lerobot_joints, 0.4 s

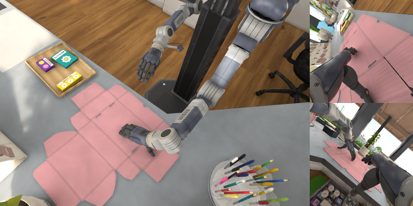R joints 12 -47 -27 128 17 -16 -39, 348 -49 842, 54 18 -82, 78 27 57, 96, tips 15 -12 123, 21 106 124, 4 106 125, -13 107 122, -28 104 102. L joints 5 42 -4 51 41 -85 -98, 592 119 747, 21 -1 -98, 3 100 -1, 96, tips 14 37 106, 20 -130 106, 4 -131 108, -13 -131 105, -30 -123 86. Torso joints 529. Base. Camera 807 282 1554, -45 -26 -86, -65 75 11
{"right_j1.pos": 12.4, "right_j2.pos": -46.6, "right_j3.pos": -26.8, "right_j4.pos": 127.7, "right_j5.pos": 17.2, "right_j6.pos": -16.3, "right_j7.pos": -38.6, "right_grip.pos": 100, "right_thumb_x.pos": 15.0, "right_thumb_y.pos": -12.0, "right_thumb_z.pos": 123.1, "right_index_x.pos": 21.1, "right_index_y.pos": 105.7, "right_index_z.pos": 124.2, "right_middle_x.pos": 4.0, "right_middle_y.pos": 106.2, "right_middle_z.pos": 125.3, "right_ring_x.pos": -12.5, "right_ring_y.pos": 106.7, "right_ring_z.pos": 121.6, "right_little_x.pos": -28.2, "right_little_y.pos": 104.4, "right_little_z.pos": 102.2, "left_j1.pos": 5.0, "left_j2.pos": 42.4, "left_j3.pos": -4.4, "left_j4.pos": 51.0, "left_j5.pos": 41.3, "left_j6.pos": -84.8, "left_j7.pos": -97.8, "left_grip.pos": 100, "left_thumb_x.pos": 14.3, "left_thumb_y.pos": 36.7, "left_thumb_z.pos": 105.7, "left_index_x.pos": 20.5, "left_index_y.pos": -130.4, "left_index_z.pos": 106.5, "left_middle_x.pos": 4.1, "left_middle_y.pos": -130.8, "left_middle_z.pos": 107.7, "left_ring_x.pos": -12.7, "left_ring_y.pos": -131.0, "left_ring_z.pos": 104.6, "left_little_x.pos": -29.9, "left_little_y.pos": -122.7, "left_little_z.pos": 86.2, "t1.pos": 529.3, "forward.pos": 0.0, "left.pos": 0.0, "turn_left.pos": 0.0}

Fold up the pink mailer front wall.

{"right_j1.pos": 12.6, "right_j2.pos": -46.5, "right_j3.pos": -26.9, "right_j4.pos": 127.8, "right_j5.pos": 17.1, "right_j6.pos": -16.4, "right_j7.pos": -38.6, "right_grip.pos": 100, "right_thumb_x.pos": 14.9, "right_thumb_y.pos": -11.9, "right_thumb_z.pos": 123.1, "right_index_x.pos": 21.1, "right_index_y.pos": 105.6, "right_index_z.pos": 124.3, "right_middle_x.pos": 3.9, "right_middle_y.pos": 106.2, "right_middle_z.pos": 125.3, "right_ring_x.pos": -12.6, "right_ring_y.pos": 106.7, "right_ring_z.pos": 121.6, "right_little_x.pos": -28.2, "right_little_y.pos": 104.3, "right_little_z.pos": 102.2, "left_j1.pos": 5.4, "left_j2.pos": 38.9, "left_j3.pos": -4.3, "left_j4.pos": 55.2, "left_j5.pos": 41.4, "left_j6.pos": -82.3, "left_j7.pos": -100.1, "left_grip.pos": 100, "left_thumb_x.pos": 18.4, "left_thumb_y.pos": 35.7, "left_thumb_z.pos": 106.7, "left_index_x.pos": 22.9, "left_index_y.pos": -127.4, "left_index_z.pos": 108.4, "left_middle_x.pos": 4.3, "left_middle_y.pos": -130.4, "left_middle_z.pos": 108.0, "left_ring_x.pos": -12.6, "left_ring_y.pos": -131.1, "left_ring_z.pos": 104.5, "left_little_x.pos": -31.0, "left_little_y.pos": -124.5, "left_little_z.pos": 83.7, "t1.pos": 529.0, "forward.pos": -0.1, "left.pos": 0.1, "turn_left.pos": 0.0}
